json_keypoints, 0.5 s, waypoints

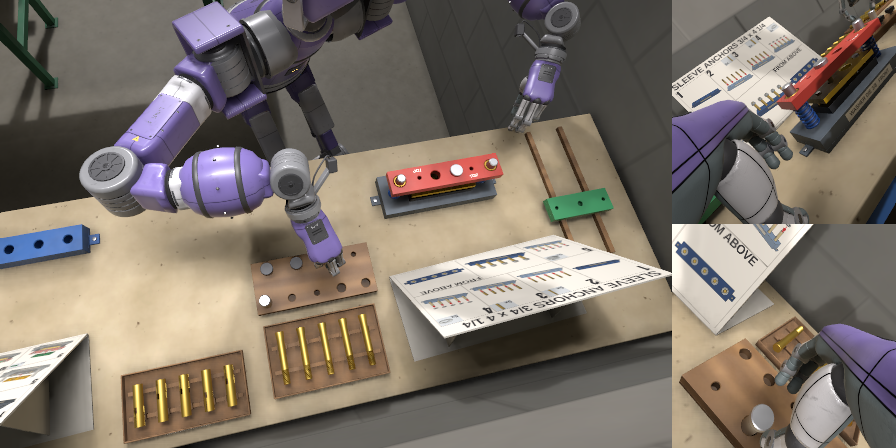R 493 -213 100, 0 0 -100, 100 -9 0, 46, tips 15 16 124, 24 77 126, 7 77 125, -10 40 65. L 471 366 79, 22 -26 -94, -60 72 -34, 50, tips 15 -14 124, 24 -79 125, 6 -79 125, -10 -40 66. Base. Camera 657 -340 920, -23 21 -95, 56 82 4
{"right": {"points": [492.8, -212.5, 220.0, 460.0, -209.9, 99.9, 525.9, -215.8, 100.0], "thumb": [14.7, 16.1, 124.1], "index": [23.9, 77.4, 125.5], "middle": [6.6, 77.4, 125.3], "ring": [-10.0, 40.0, 65.5]}, "left": {"points": [444.5, 397.7, 191.6, 449.7, 391.5, 66.9, 491.7, 341.3, 90.6], "thumb": [14.9, -14.4, 124.1], "index": [24.0, -79.1, 125.4], "middle": [5.8, -79.0, 125.4], "ring": [-9.8, -40.2, 66.0]}, "base": [0.0, 0.0, 0.000]}

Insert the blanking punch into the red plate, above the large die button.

{"right": {"points": [493.4, -213.1, 192.3, 460.4, -210.4, 72.2, 526.9, -216.4, 72.3], "thumb": [14.7, 15.8, 124.1], "middle": [6.6, 76.8, 125.2], "ring": [-10.0, 39.9, 65.4]}, "left": {"points": [444.6, 397.7, 191.5, 449.7, 391.6, 66.8, 491.9, 341.2, 90.6], "thumb": [15.2, -14.8, 124.1], "index": [24.0, -78.6, 125.4], "middle": [5.8, -79.1, 125.4], "ring": [-9.8, -40.1, 65.4]}, "base": [0.1, 0.1, 0.000]}
